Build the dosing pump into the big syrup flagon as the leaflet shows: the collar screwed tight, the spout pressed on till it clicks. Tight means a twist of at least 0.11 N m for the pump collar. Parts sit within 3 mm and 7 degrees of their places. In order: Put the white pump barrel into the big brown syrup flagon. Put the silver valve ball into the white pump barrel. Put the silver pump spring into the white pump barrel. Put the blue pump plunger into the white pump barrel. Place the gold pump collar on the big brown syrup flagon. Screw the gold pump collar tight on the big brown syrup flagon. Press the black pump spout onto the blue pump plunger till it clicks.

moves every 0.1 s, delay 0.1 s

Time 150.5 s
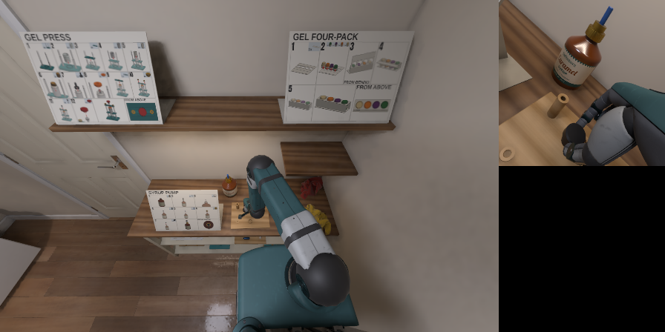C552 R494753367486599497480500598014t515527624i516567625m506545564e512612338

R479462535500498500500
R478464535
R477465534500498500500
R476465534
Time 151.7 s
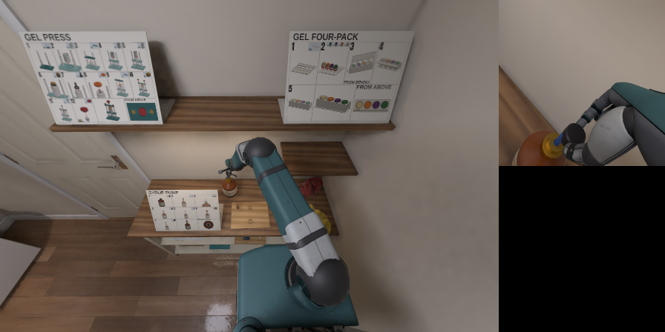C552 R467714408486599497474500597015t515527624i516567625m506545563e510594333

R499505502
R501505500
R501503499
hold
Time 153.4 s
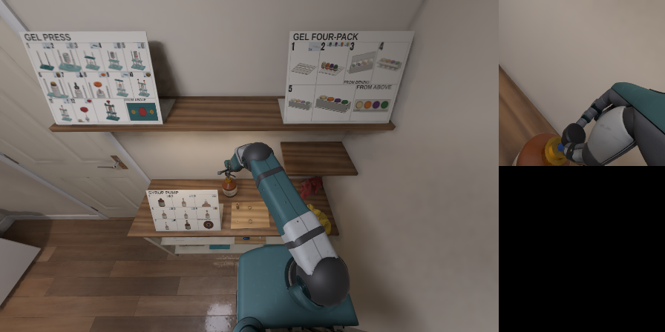C552 R466720409486599497474499597014t515527624i516567625m506545563e509599334

R500502500
hold
R500500500
hold
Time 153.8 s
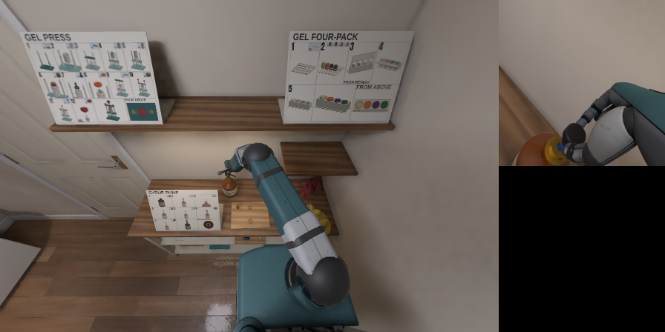C552 R466720409486599497474499597014t515527624i516568625m506545563e509600335

hold
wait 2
Rt503515496m500500499
hold
R500502499
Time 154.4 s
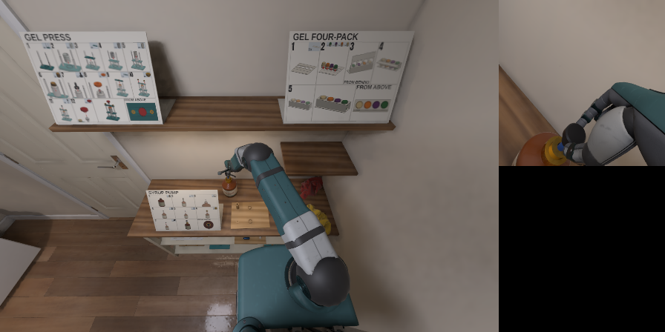C552 R466720409486599497474499597014t516527624i516567625m506545563e509599334

R499504500
R499506500
R499507499
R500507499
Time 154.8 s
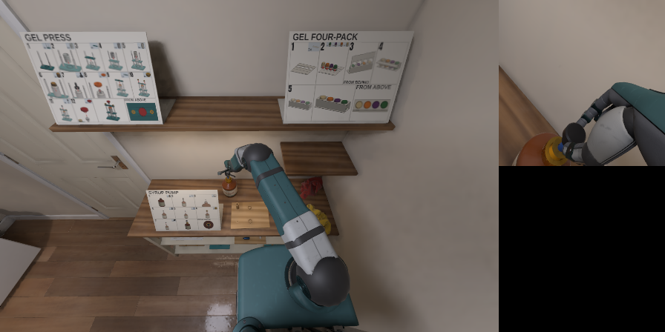C552 R466720410486599497474499597014t516527624i516568625m506545563e508600335

R500507500
hold
hold
R500504500
R501502500
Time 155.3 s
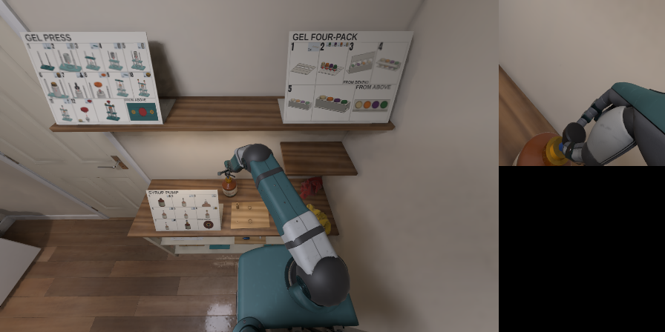C552 R466721410486599497474499597014t517527624i516568625m506545563e508600335

R501499500
R501496499t500514497
R500495499
R500497500500500500500
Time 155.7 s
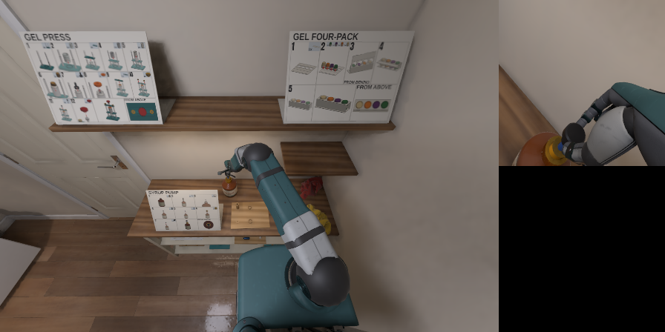C552 R466719409486599497474499597015t516526624i516568625m506545563e509599334

hold
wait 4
R500498500
hold
R499497501
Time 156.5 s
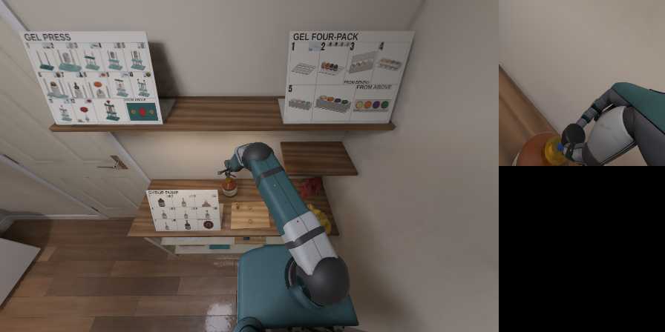C552 R466719409486599497474500597015t516526624i516567625m506545563e509599334

R500500500
hold
hold
hold
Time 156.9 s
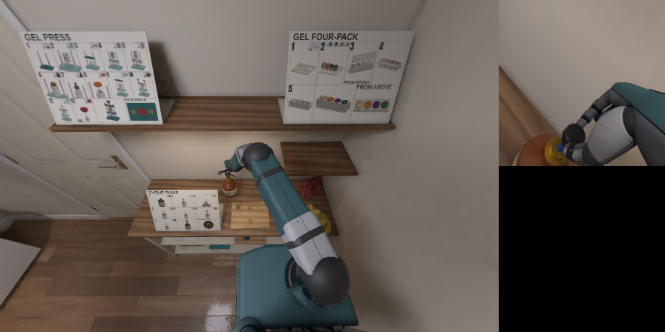C552 R466719409486599497474499597015t516526624i516567625m506545563e509599334

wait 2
R500499500t501509498i501492498
Rt500501500i500499500
Rt500498500i500502500
Rt500496500i500504500
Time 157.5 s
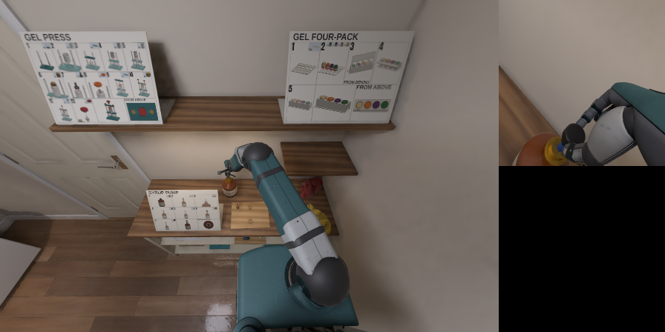C552 R466719409486599497474499597017t515525625i515569625m506545563e509599334

R500500500t500490500i500509500m500499502
Rt500489500i500511500m500499506
Rt500492500i500508500m500498507
Ri500503500m500499507
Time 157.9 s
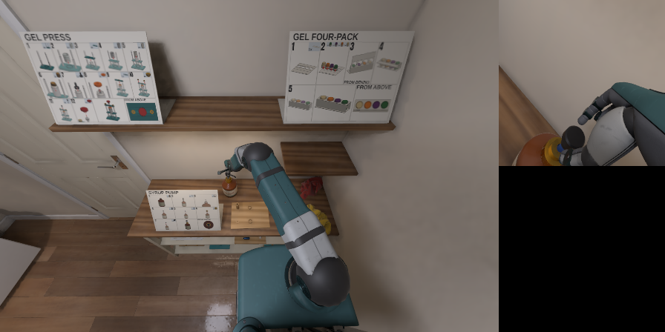C552 R466719409486599497474499597031t515515625i515579625m506544567e509599334

Rm500500506
hold
R500498500m500500503
R500493500
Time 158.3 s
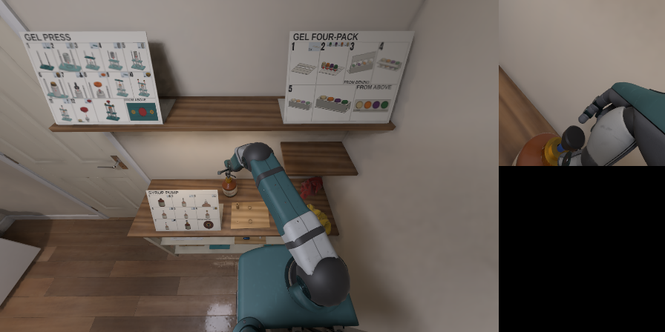C552 R466719409486599497474499597032t515514625i515579625m506543573e509599334

R499484500t500501500m500500501
R498472500
R501465497
R505464491
